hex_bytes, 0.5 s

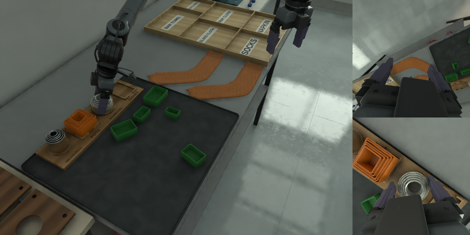R -275 690 771, -33 94 -9, -28 0 96, 87. L 344 473 797, 0 100 0, -92 0 -39, 94. Base. Camera 744, 0 71 71, 100 0 0

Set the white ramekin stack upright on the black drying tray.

84E7FD6EC80080080011C800800800800800800000800800800
